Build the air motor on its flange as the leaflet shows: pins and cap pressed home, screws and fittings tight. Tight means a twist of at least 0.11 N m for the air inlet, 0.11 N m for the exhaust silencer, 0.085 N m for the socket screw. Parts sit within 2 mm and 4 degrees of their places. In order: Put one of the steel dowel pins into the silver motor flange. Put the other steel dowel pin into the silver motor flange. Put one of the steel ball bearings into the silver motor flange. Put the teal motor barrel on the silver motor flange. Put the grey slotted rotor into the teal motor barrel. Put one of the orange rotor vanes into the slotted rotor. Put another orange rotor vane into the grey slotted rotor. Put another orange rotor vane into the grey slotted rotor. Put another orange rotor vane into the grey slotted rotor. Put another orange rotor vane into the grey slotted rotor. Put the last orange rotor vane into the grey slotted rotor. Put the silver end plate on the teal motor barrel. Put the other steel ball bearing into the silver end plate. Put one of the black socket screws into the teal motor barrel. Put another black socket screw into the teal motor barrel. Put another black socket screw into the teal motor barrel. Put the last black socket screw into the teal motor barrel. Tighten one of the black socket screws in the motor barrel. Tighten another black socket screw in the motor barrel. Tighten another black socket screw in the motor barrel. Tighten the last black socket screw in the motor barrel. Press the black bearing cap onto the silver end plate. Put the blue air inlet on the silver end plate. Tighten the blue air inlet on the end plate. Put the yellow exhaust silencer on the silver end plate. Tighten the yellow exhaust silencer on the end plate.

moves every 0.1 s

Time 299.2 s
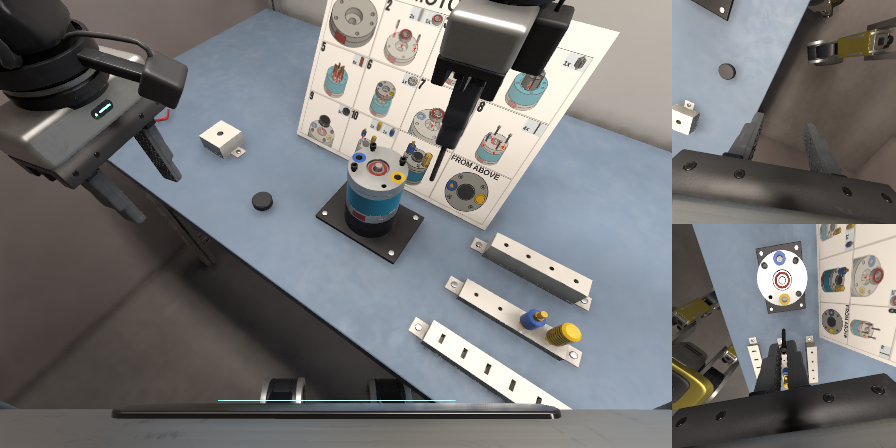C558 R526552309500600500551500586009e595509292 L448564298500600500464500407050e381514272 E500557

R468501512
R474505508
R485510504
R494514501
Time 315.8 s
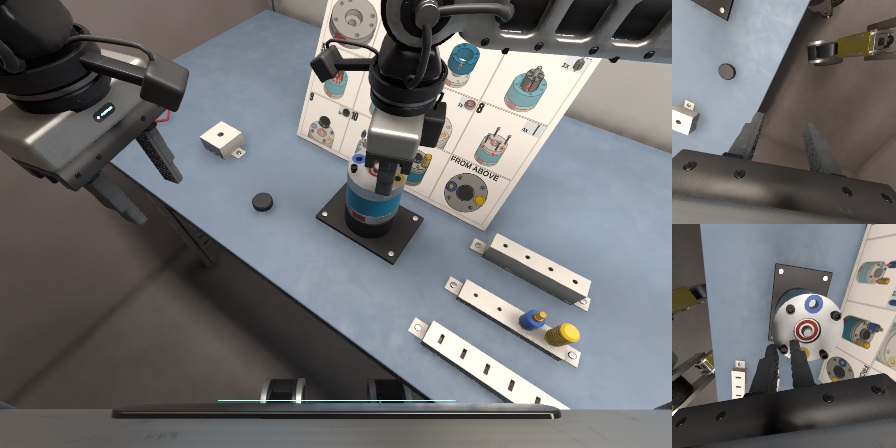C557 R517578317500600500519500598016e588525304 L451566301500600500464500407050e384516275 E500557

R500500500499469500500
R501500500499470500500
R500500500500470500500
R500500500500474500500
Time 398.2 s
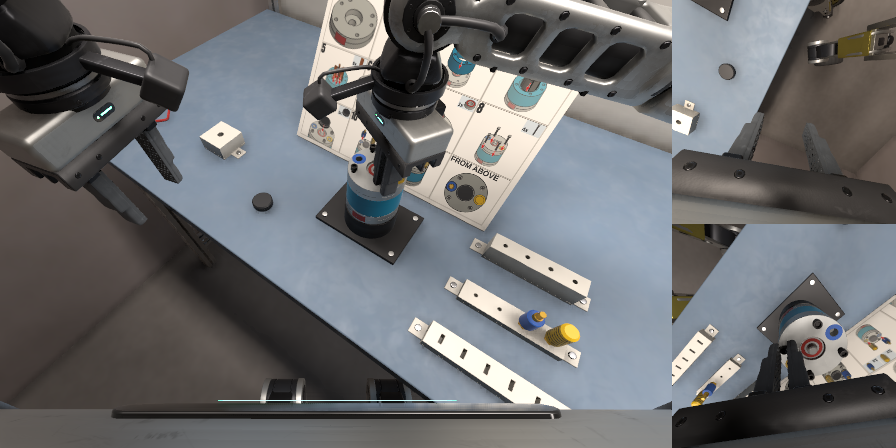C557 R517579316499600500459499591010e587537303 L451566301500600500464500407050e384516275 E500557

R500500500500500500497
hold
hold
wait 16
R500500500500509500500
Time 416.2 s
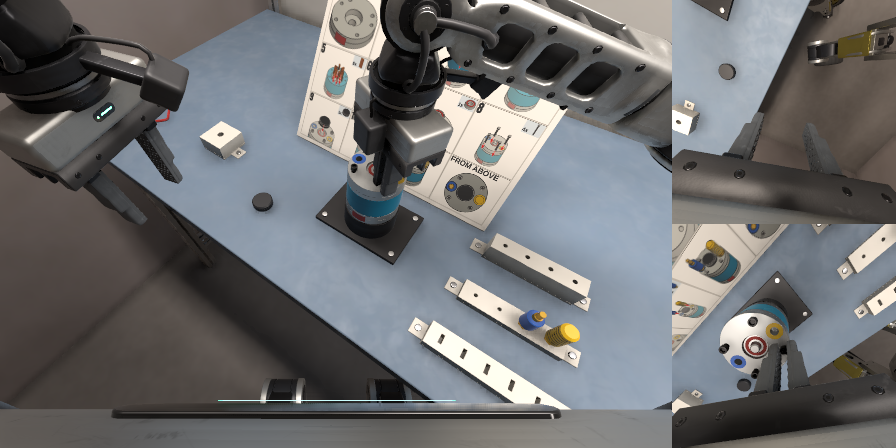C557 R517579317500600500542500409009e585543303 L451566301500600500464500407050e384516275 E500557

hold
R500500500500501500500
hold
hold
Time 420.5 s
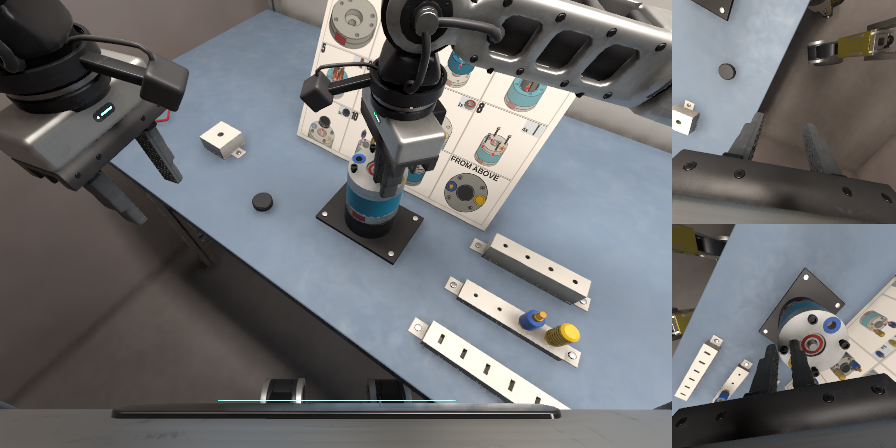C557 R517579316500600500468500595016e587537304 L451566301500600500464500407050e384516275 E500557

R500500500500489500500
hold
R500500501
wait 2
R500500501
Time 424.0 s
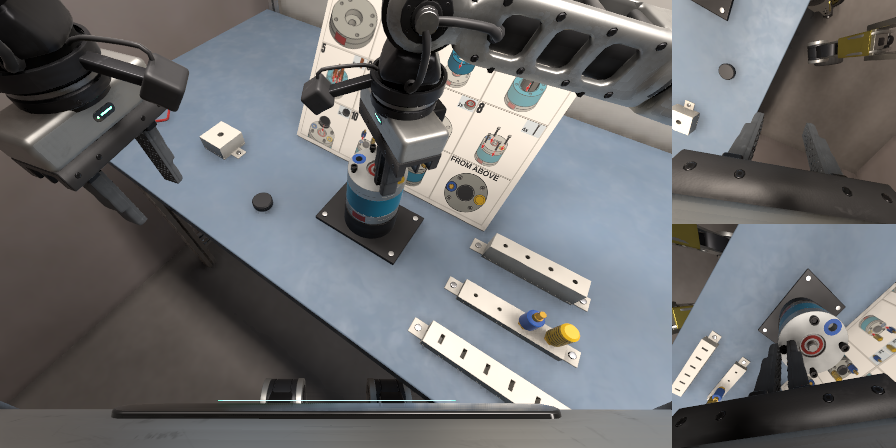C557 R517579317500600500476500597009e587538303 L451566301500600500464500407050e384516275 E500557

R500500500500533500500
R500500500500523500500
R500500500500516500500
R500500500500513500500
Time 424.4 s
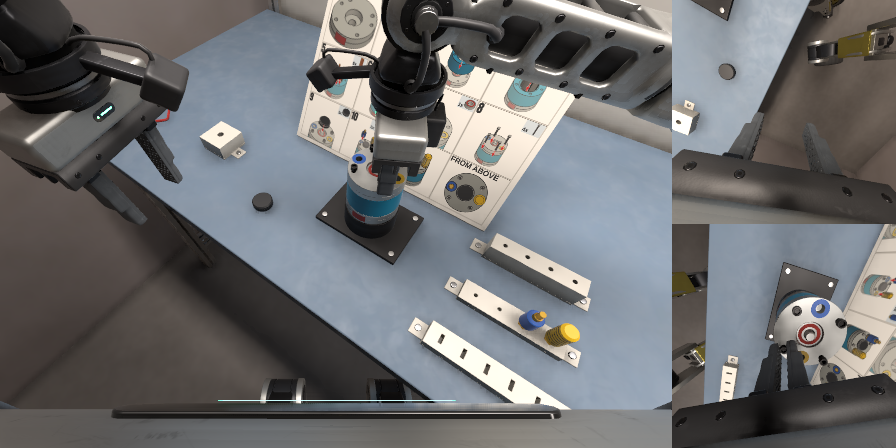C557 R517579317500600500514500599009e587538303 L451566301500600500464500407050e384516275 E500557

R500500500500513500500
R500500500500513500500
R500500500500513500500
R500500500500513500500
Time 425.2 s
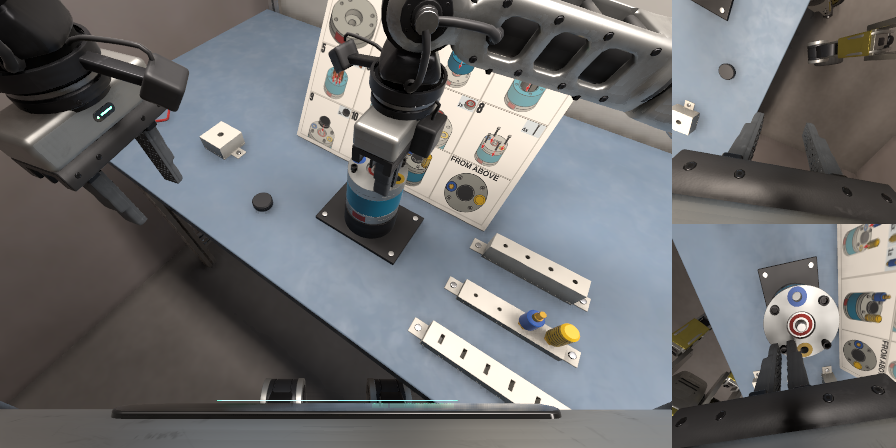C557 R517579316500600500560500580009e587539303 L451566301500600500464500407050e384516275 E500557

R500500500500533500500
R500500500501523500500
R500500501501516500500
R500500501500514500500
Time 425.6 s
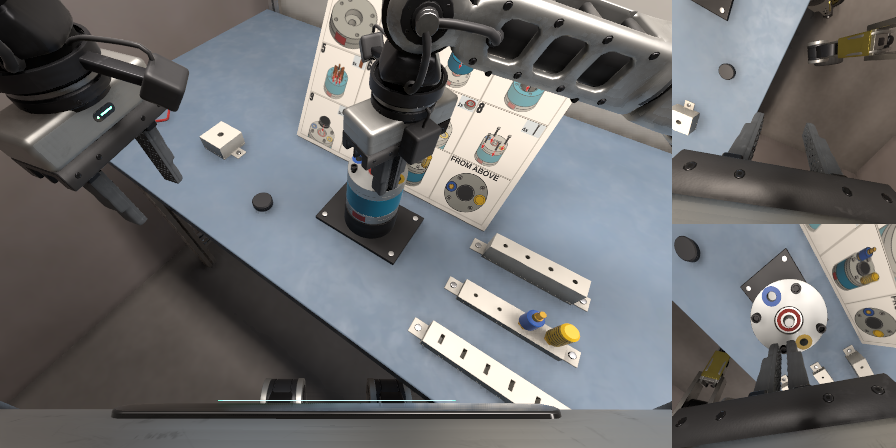C557 R517579316500600501586500551009e587540303 L451566301500600500464500407050e384516275 E500557

R500500500500513500500
R500500500500513500500
R500500500500513500500
R500500500500513500500
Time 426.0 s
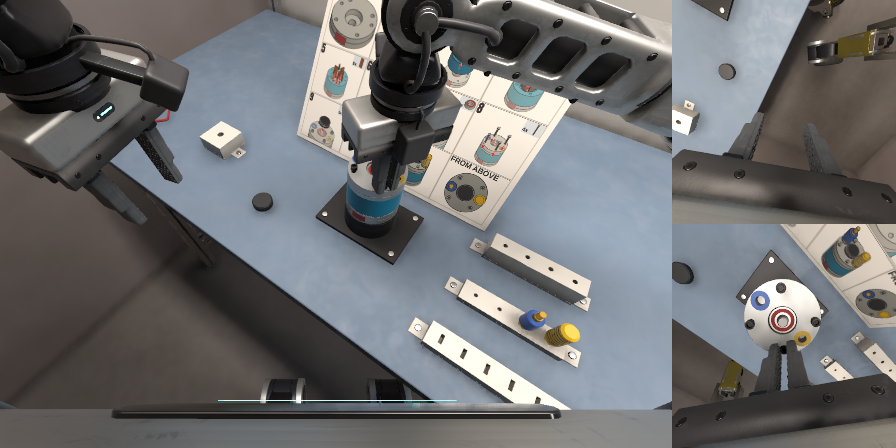C557 R517579317500600500594500533009e586540303 L451566301500600500464500407050e384516275 E500557

R500500500500513500500
R500500500500518500500
R500500500500529500500
R500500500500537500500
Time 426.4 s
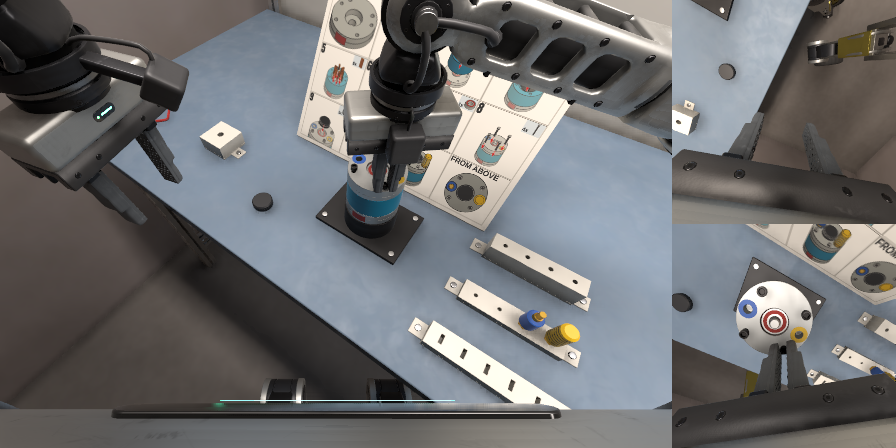C557 R517579317500600501600500502009e586541303 L451566301500600500464500407050e384516275 E500557

R500500500500539500500
R500500500500539500500
R500500500500540500500
R500500500500534500500
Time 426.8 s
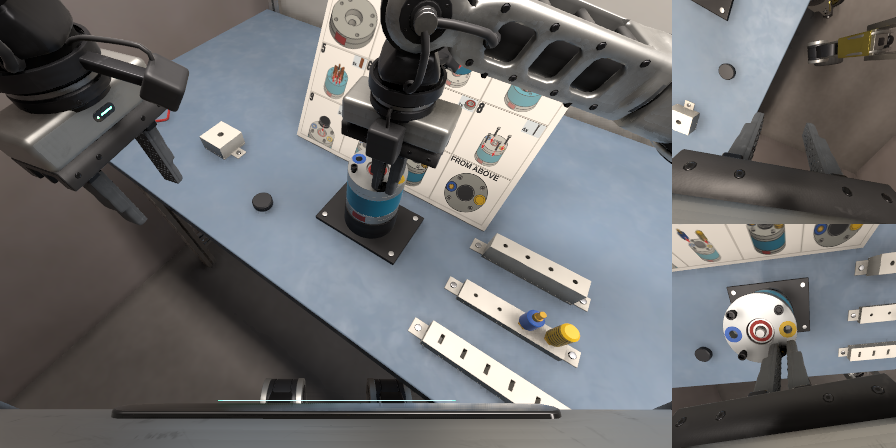C557 R517579317500600501584500446009e586542303 L451566301500600500464500407050e384516275 E500557

R500500500500523500500
R500500500500516500500
R500500500500513500500
R500500500500513500500
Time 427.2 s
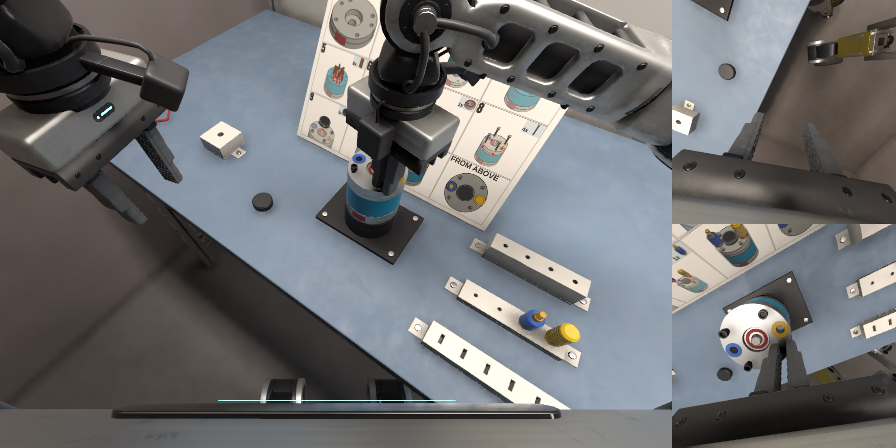C557 R517579316500600501565500424009e586543303 L451566301500600500464500407050e384516275 E500557

R500500500500513500500
R500500500500513500500
R500500500500513500500
R500501500500513500500
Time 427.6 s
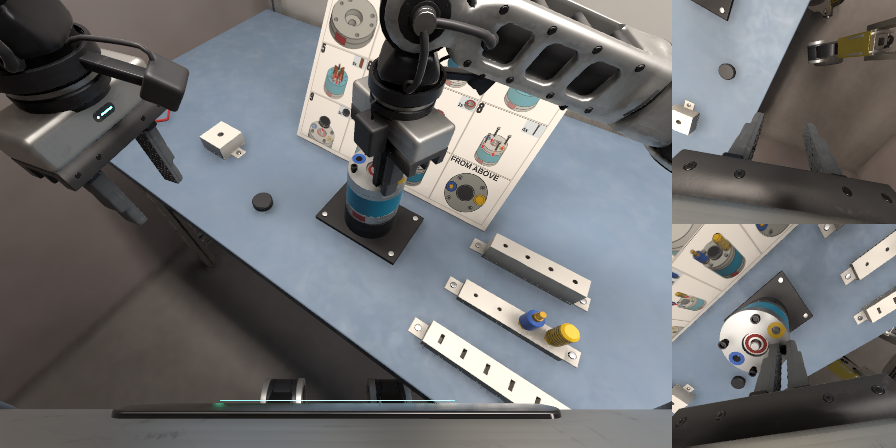C557 R517579316500600500549500413009e585543303 L451566301500600500464500407050e384516275 E500557

R500501500500510500500
hold
hold
R500500500500500500507
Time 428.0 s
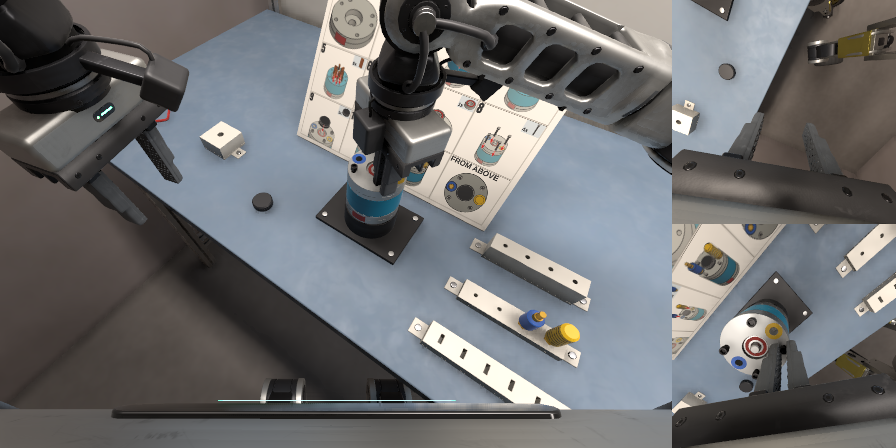C557 R518578316500600501541500409009e586543302 L451565301500600500464500407050e384515275 E500557

hold
hold
hold
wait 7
R500500500500493500500
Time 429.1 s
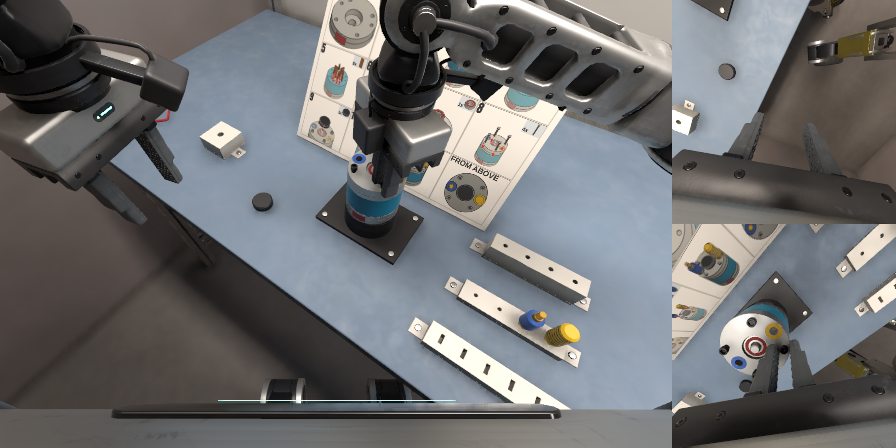C557 R517579316500600501541500409016e585544303 L451566301500600500464500407050e384516275 E500557

R500500500500481500500
R500500500500472500500
R500500500500469500500
R500500500500470500500
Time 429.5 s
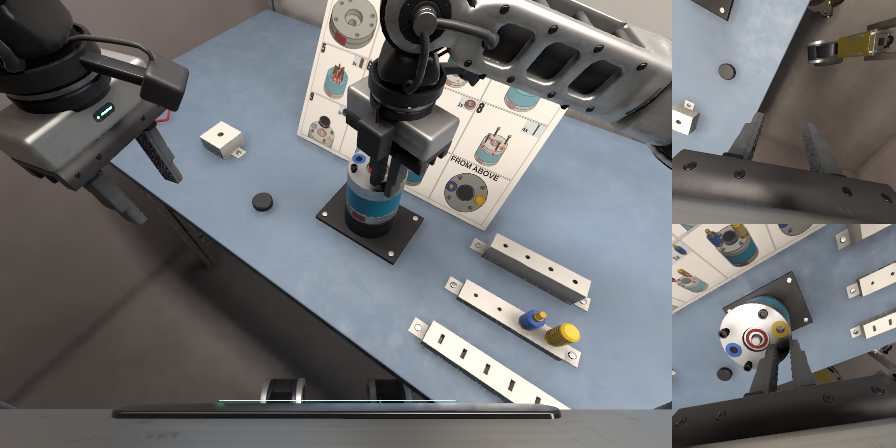C557 R517579316500600501571500430016e586543303 L451566301500600500464500407050e384516275 E500557

R500500500500470500500
R500500501500476500500
R500500501500489500500
hold
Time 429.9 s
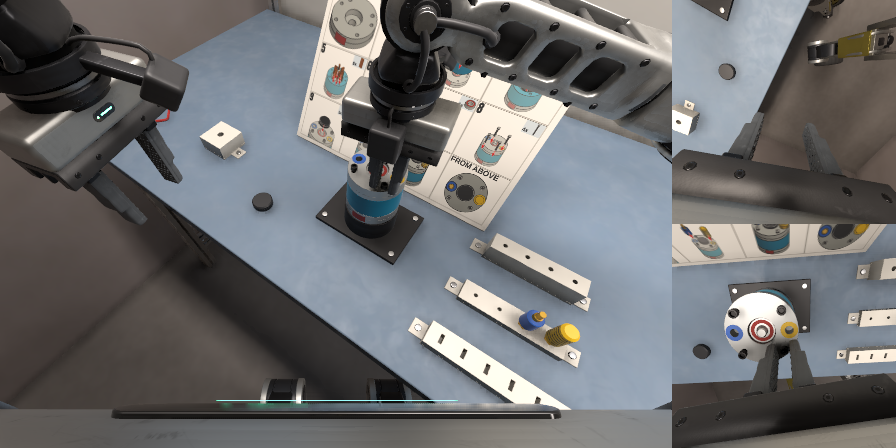C557 R517579317500600500590500457016e586542303 L451566301500600500464500407050e384516275 E500557

R500500500500500500500
hold
hold
hold
R500500499
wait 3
R500500500500500500493
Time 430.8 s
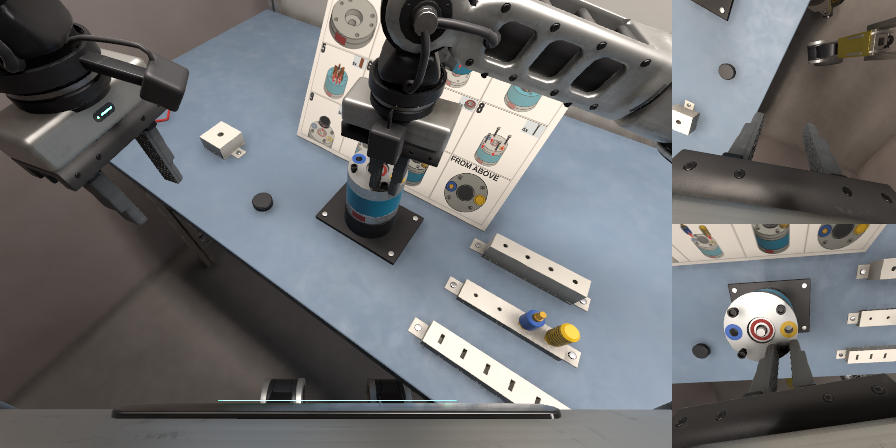C557 R517579317500600501590500457016e586542303 L451566301500600500464500407050e384516275 E500557

hold
R500500500500500500496
hold
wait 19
R500500500500502500500
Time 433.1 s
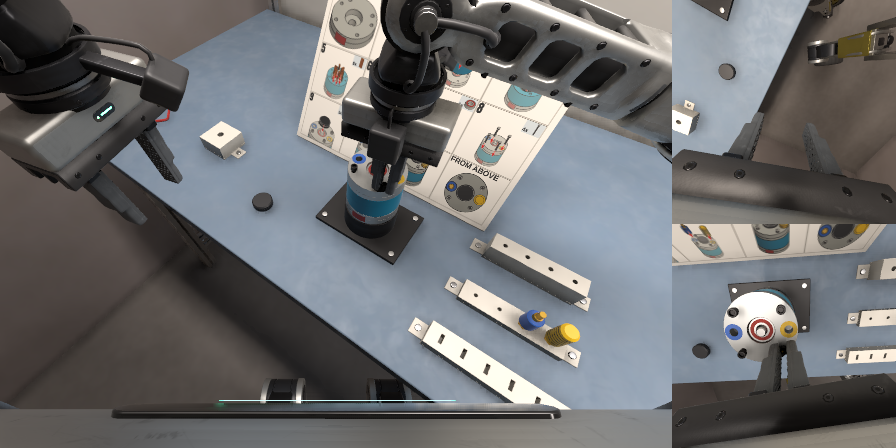C557 R517579317500600501590500457009e586542303 L451566301500600500464500407050e384516275 E500557

R500500500500507500500
R500500500500510500500
R500500500500510500500
R500500500500510500500
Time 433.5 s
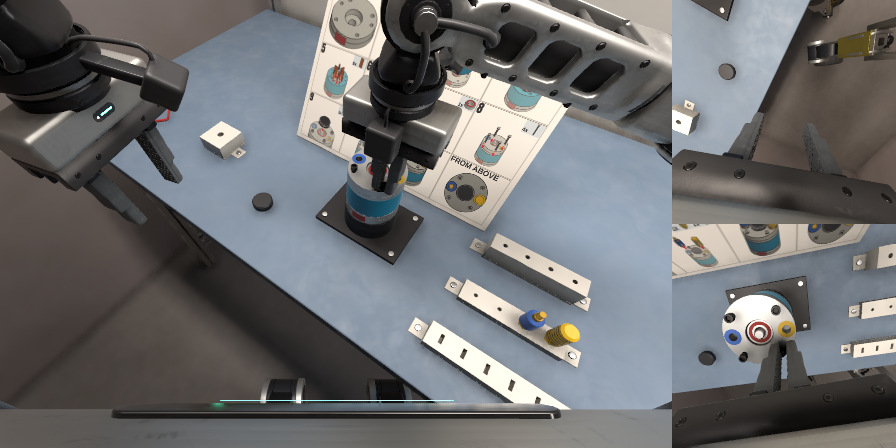C557 R517579317500600501584500446009e586542303 L451566301500600500464500407050e384516275 E500557

R500500500500510500500
R500500500500510500500
R500500500500510500500
R500500500500510500500
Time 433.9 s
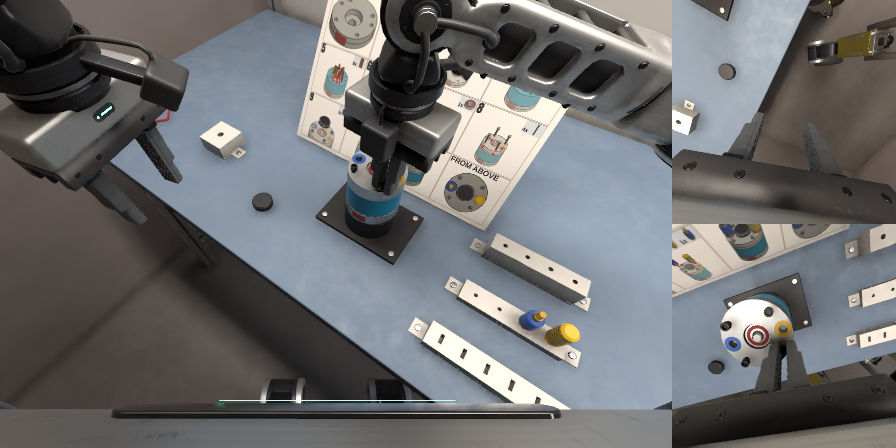C557 R517579316500600501575500434009e586543303 L451566301500600500464500407050e384516275 E500557

R500500500500510500500
R500500500500511500500
R501500501500511500500
R501500501500510500500
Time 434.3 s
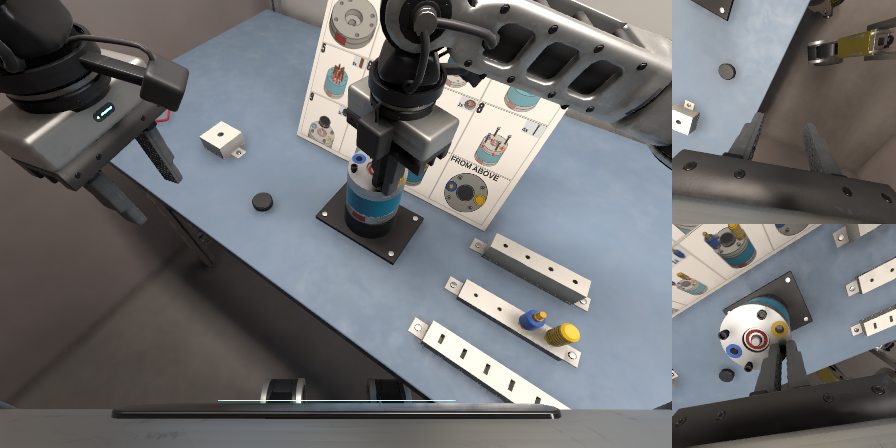C557 R517579316500600500563500423008e586543303 L451566301500600500464500407050e384516275 E500557

R501500500500510500500
R500500500500510500500
R500500500500509500500
R500500500500506500500
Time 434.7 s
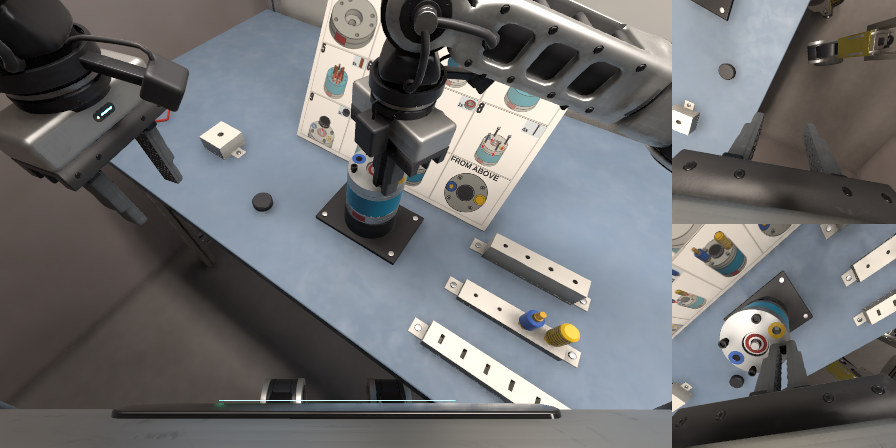C557 R517579317500600500552500414009e586543303 L451566301500600500464500407050e384516275 E500557

R500500500500504500500
R500500500500504500500
R500500500500504500500
R500500500500503500500
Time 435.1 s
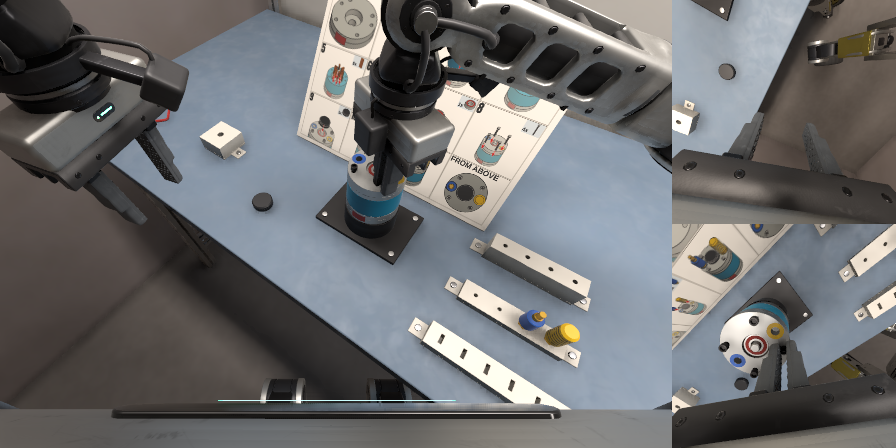C557 R517579317500600500546500411009e585544303 L451566301500600500464500407050e384516275 E500557

R500500500500503500500
R500500500500504500500
R500500500500504500500
R500500500500503500500
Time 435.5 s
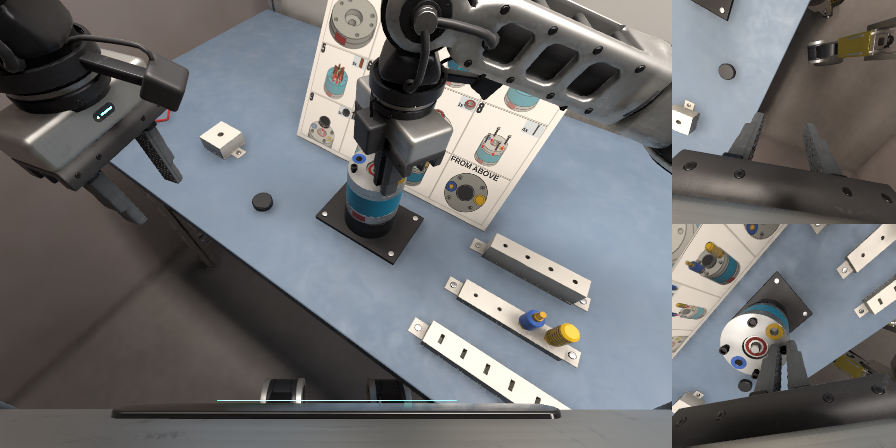C557 R517579317500600500542500409009e585544303 L451566301500600500464500407050e384516275 E500557

hold
hold
R500500500500500500515
R500500500500500500508
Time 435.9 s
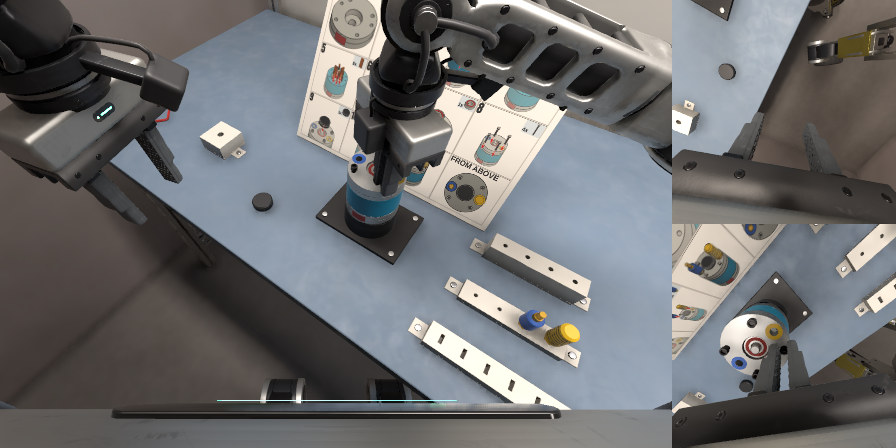C557 R517579317500600500541500409023e585544303 L451566301500600500464500407050e384516275 E500557

hold
hold
hold
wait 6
R500500500500493500500
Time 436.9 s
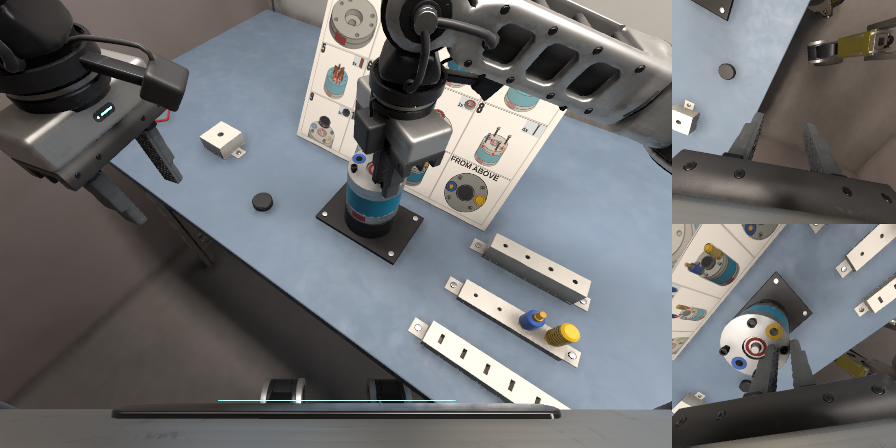C557 R517579317500600500542500409017e585544303 L451566301500600500464500407050e384516275 E500557

R500500500500480500500
R500500500500472500500
R500500500500470500500
R500500500500470500500
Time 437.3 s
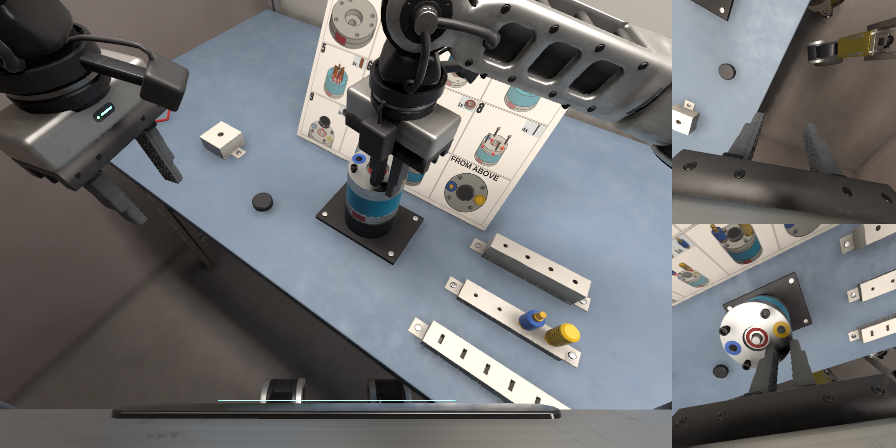C557 R517579317500600500575500434017e586543303 L451566301500600500464500407050e384516275 E500557

R500500500500470500500
R500500499500476500500
hold
R500500500500498500500
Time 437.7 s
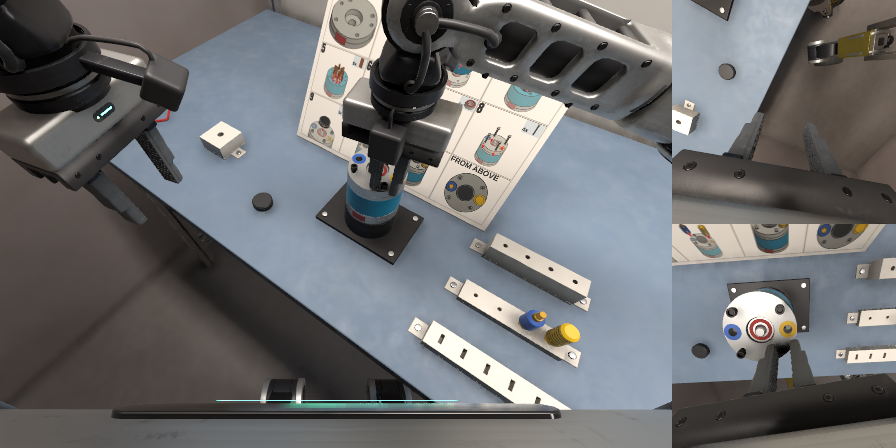C557 R517579316500600500590500457017e586542303 L451566301500600500464500407050e384516275 E500557

R500500500500500500500
hold
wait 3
R500500500500500500483
hold
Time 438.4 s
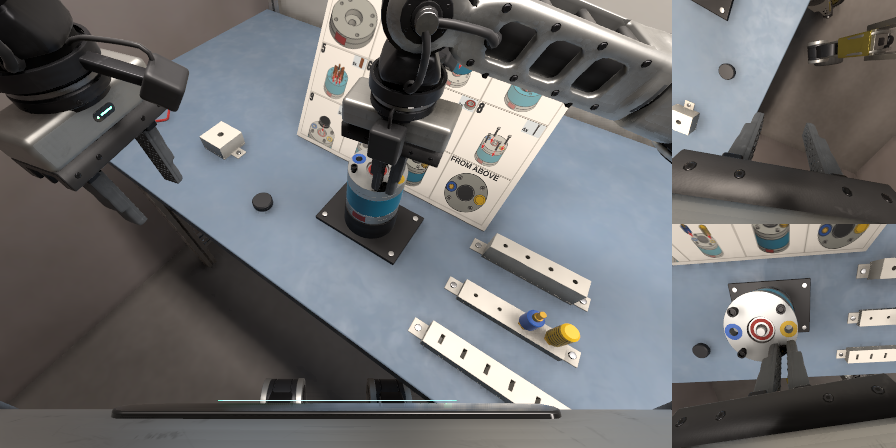C557 R517579316500600500590500457009e586542303 L451566301500600500464500407050e384516275 E500557

hold
hold
hold
hold
hold
hold
R500500500
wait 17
R500500500500502500500
R500500500500506500500
R500500500500510500500
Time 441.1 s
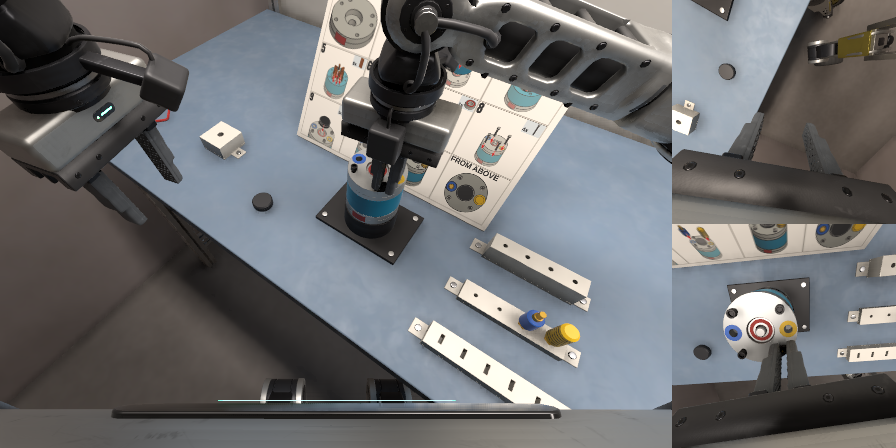C557 R517579316500600500588500453009e586542303 L451566301500600500464500407050e384516275 E500557

R500500500500511500500
R500500500500510500500
R500500500500510500500
R500500500500510500500
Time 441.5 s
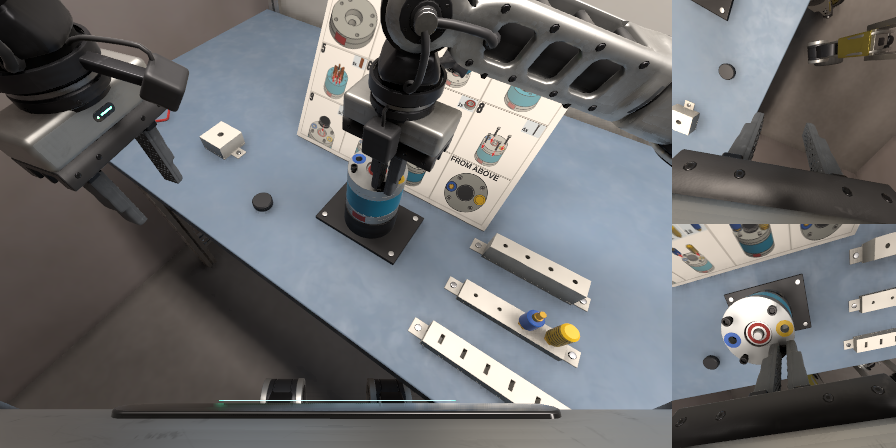C557 R517579316500600500580500440009e586543303 L451566301500600500464500407050e384516275 E500557

R500500501500510500500
R501500501500510500500
R500500500500511500500
R500500500500511500500
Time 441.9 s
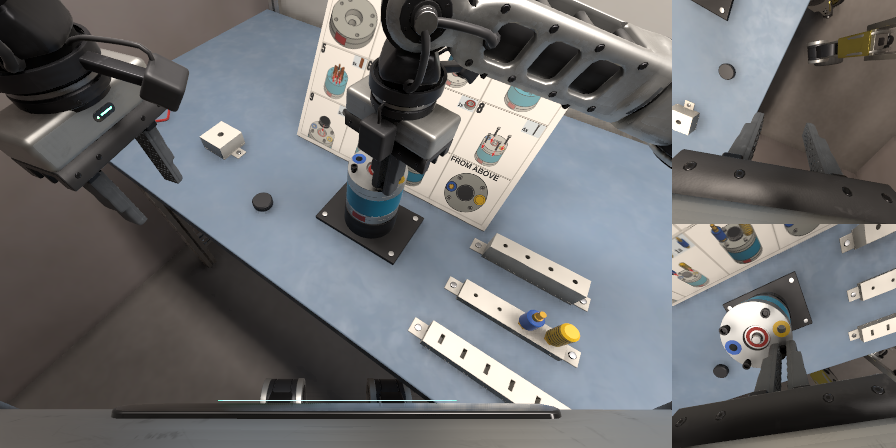C557 R517579317500600500569500428008e586543303 L451566301500600500464500407050e384516275 E500557

R500500500500510500500
R500500500500510500500
R501500500500510500500
R501500500500510500500
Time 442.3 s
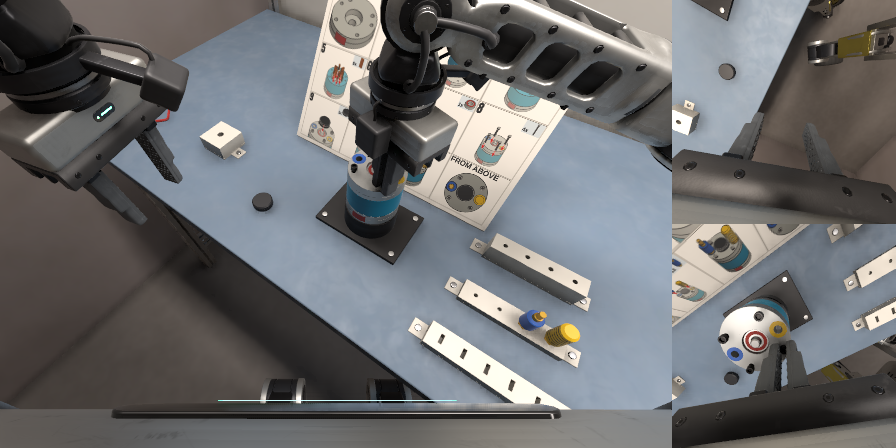C557 R517579316500600500558500418008e586543303 L451566301500600500464500407050e384516275 E500557

R501500500500509500500
R500500500500507500500
R500500500500505500500
R500500500500503500500
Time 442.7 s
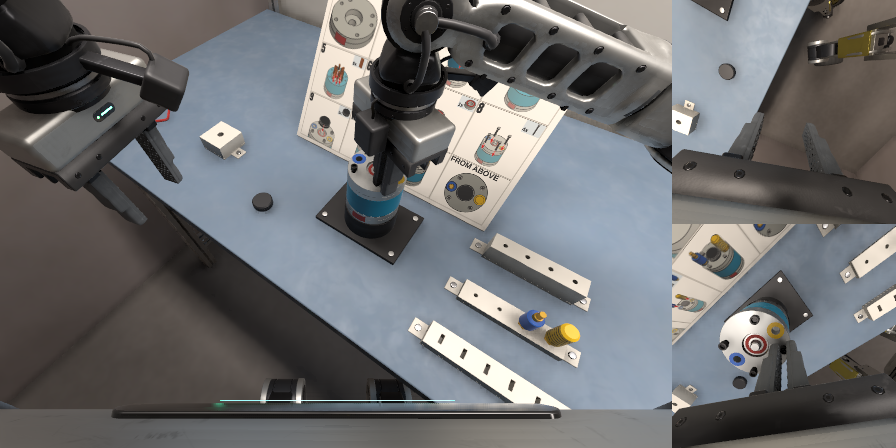C557 R517579317500600500549501413008e586544303 L451566301500600500464500407050e384516275 E500557

R500500500500503500500
R500500500500504500500
R500500500500504500500
R500500500500504500500
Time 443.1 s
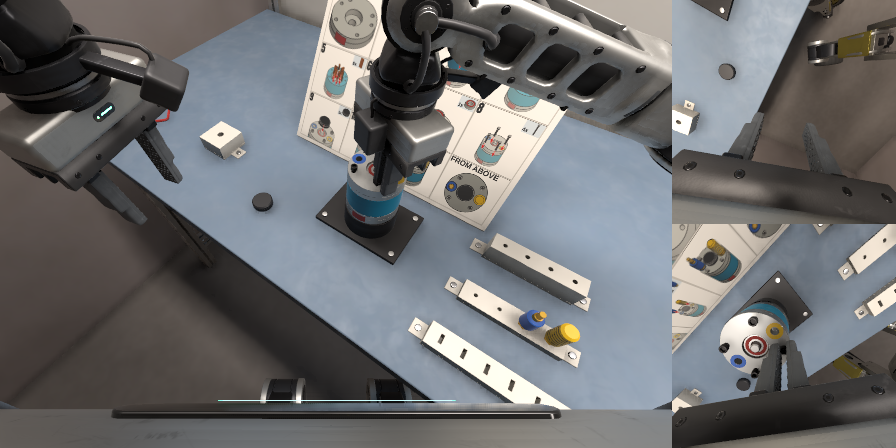C557 R517579317500600500544501410008e586544303 L451566301500600500464500407050e384516275 E500557

R500500500500504500500
hold
hold
R500500500500501500514
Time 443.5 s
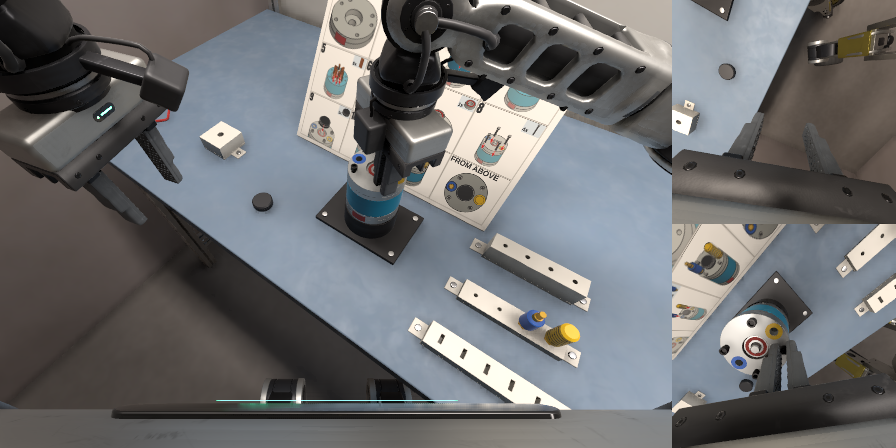C557 R517579317500600500541500409009e586544303 L451566301500600500464500407050e384516275 E500557

R500500500500501500508
hold
hold
hold
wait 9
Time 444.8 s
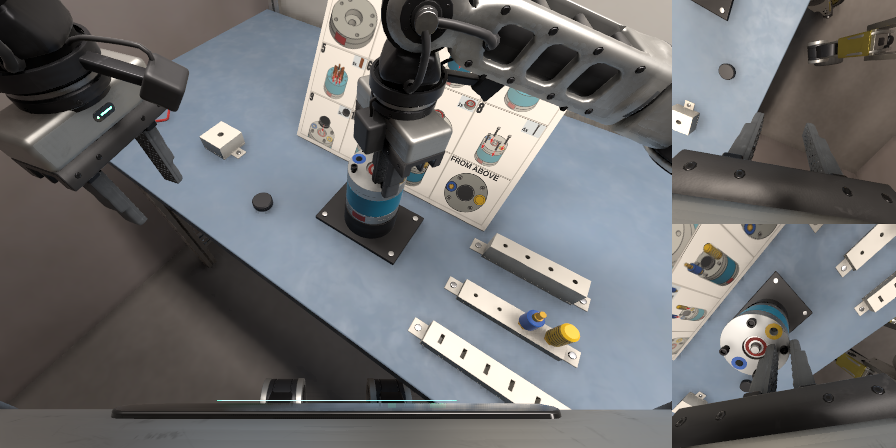C557 R517579317500600500540500409017e586544303 L451566301500600500464500407050e384516275 E500557

R500496500500498500500 Le500504500
R500491500500497500500e500492503
R500489501500494500500e501483504
R499489502500491500500e501479503
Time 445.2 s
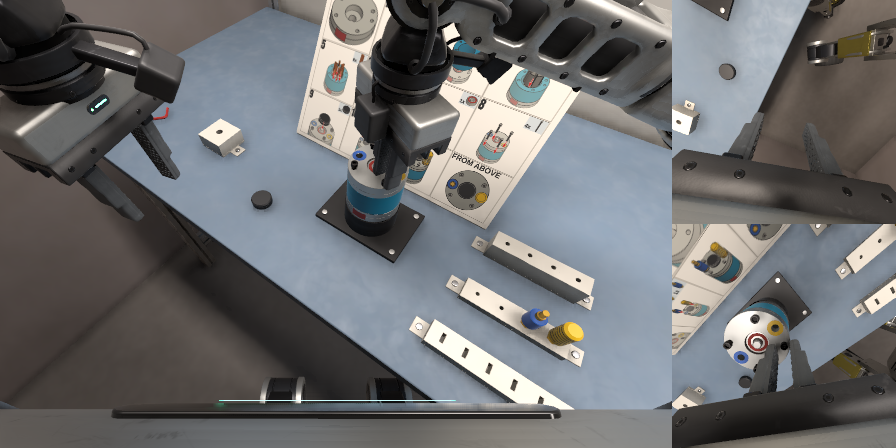C558 R514573313500600501545501411017e583537300 L448563298500600500464500407050e381514272 E500557

R499492503500488500500e501480502
R499495504500485500504e502481501
R500499504500483500500e500484501
R500499505500483500500e501485500 Le500499500
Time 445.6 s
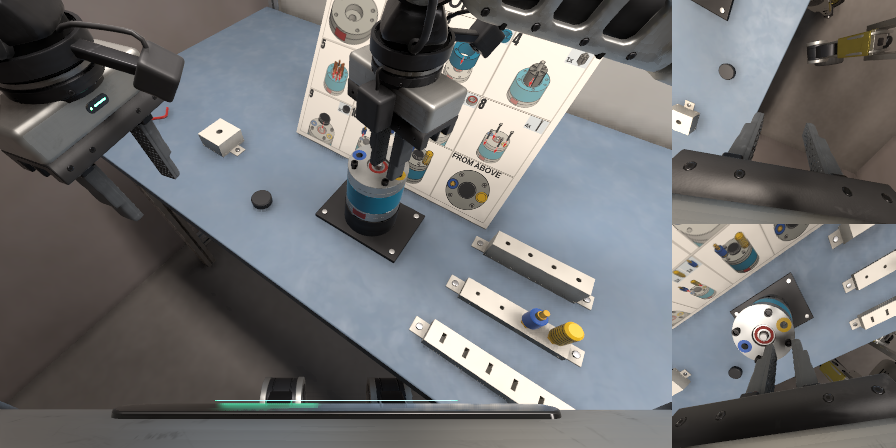C558 R514570314500600501563500423021e583528300 L448563298500600500464500407050e381514272 E500557

R499500505500483500497
R499500506500483500500
R499501505500482500500
R499499505500482500500
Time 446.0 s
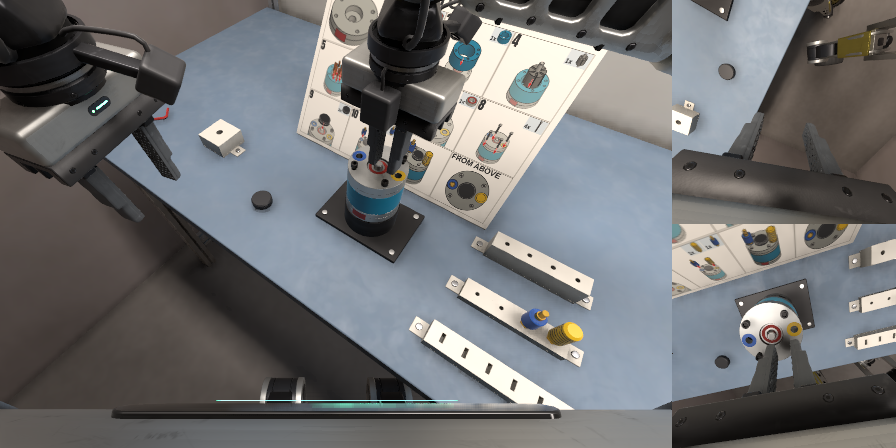C558 R514571317500600500581500442018e583527300 L448563298500600500464500407050e381514272 E500557

R499500505500483500500
R499500505500483500500
R499500504500483500500
R499500504500483500500
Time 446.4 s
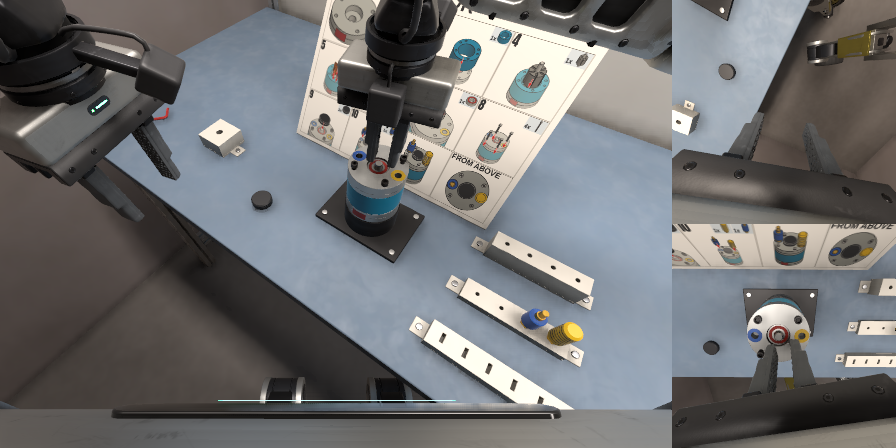C558 R513571319500600500594500465018e582527301 L448563298500600500464500407050e381514272 E500557

R499500505500483500500
R500500505500483500504
R500500505500482500500
R499500505500482500500
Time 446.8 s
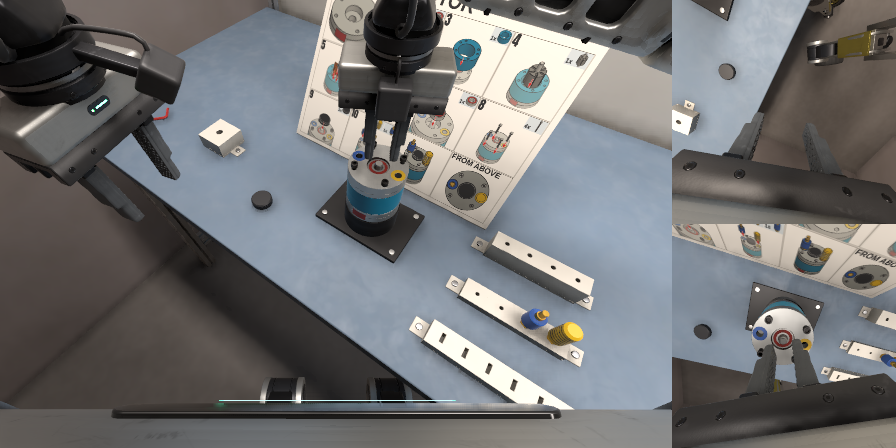C558 R513571321500600500600500492022e581527301 L448563298500600500464500407050e381514272 E500557

R499500505500483500497
R500499505500483500500
R499500505500483500500
R499500505500483500500
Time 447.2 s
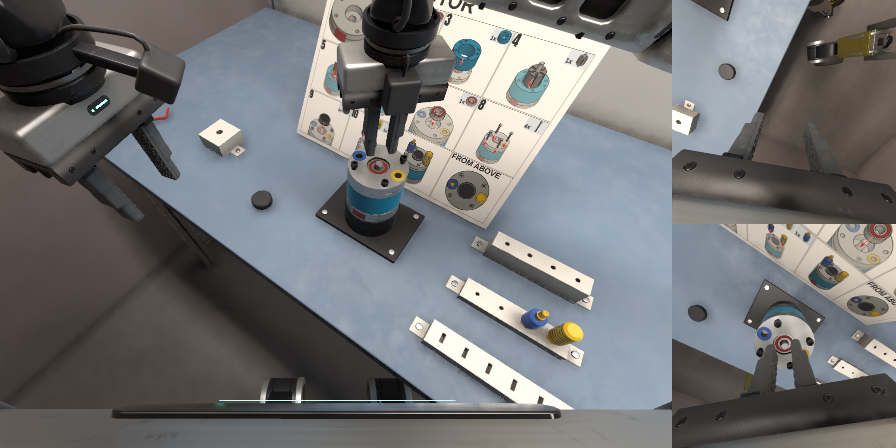C558 R513570323500600500598500518019e580527302 L448563298500600500464500407050e381514272 E500557

R499500505500483500500
R499500505500483500500
R499500506500482500504
R500500506500482500500
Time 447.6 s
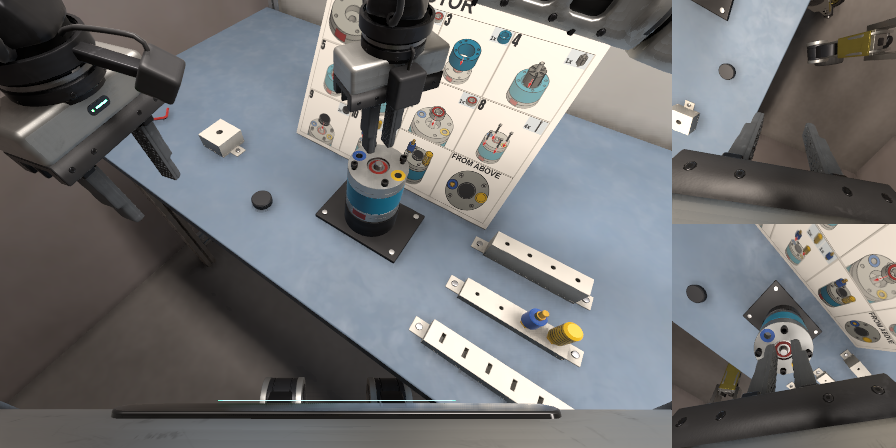C557 R516571330500600500590500543023e582527306 L451564303500600500463500407050e384514278 E500557

R500500505500483500497
R500500505500483500500
R499500505501483500500
R498500505501483500500
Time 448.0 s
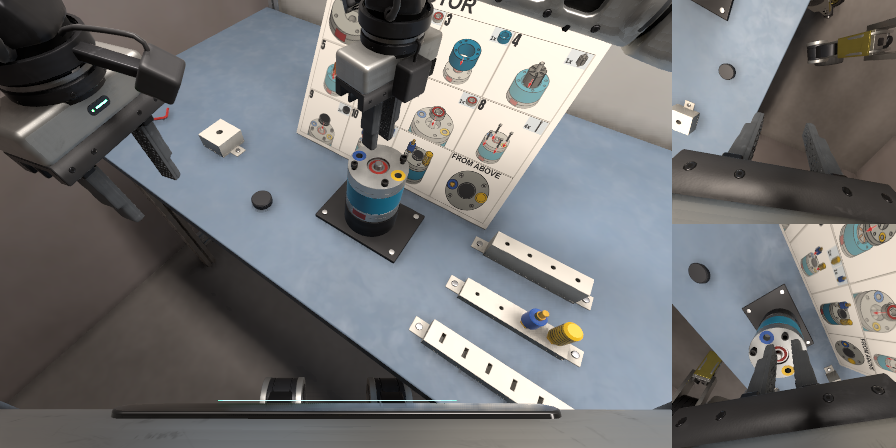C558 R512570328501600500575499566020e578527302 L448563298500600500464500407050e381514272 E500557

R499501505500483500500
R500502504499484500500
R500504503500486500500
R499505502500489500500
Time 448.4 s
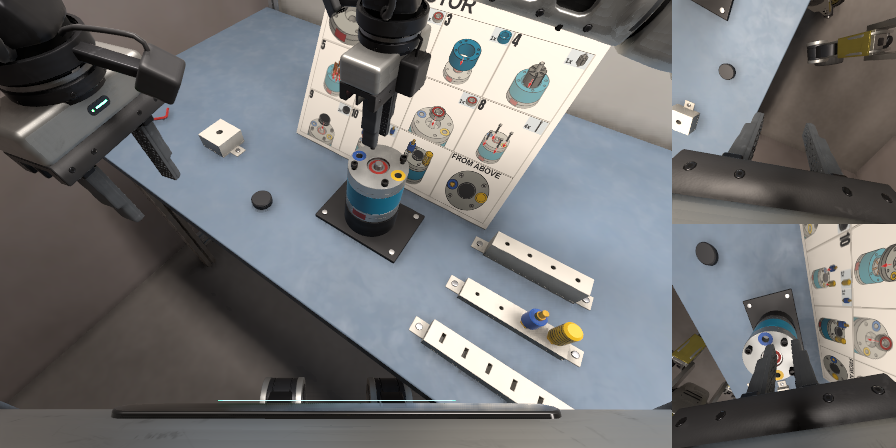C558 R512571329501600500557500582020e578527303 L448563298500600500464500407050e381514272 E500557

R499503502500493500500
R500501501500496500500
hold
R500500500
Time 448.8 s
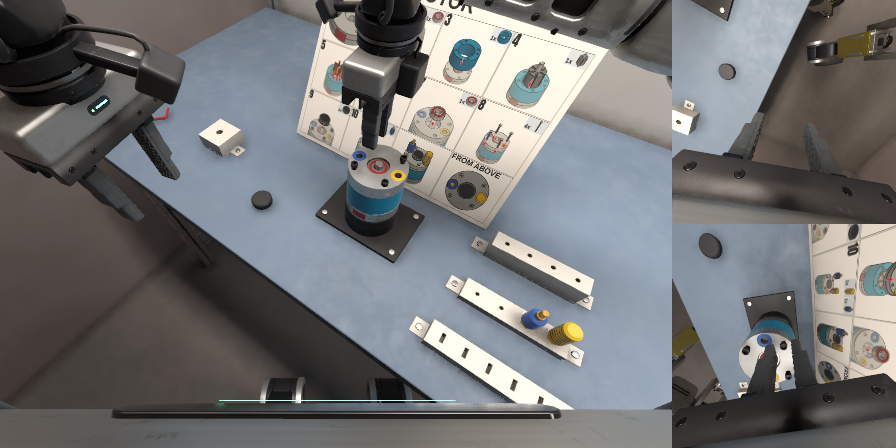C558 R511572330501600500551500586020e577527303 L448563298500600500464500407050e381514272 E500557

hold
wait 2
R500502500
R499505500
R499507499500500501500
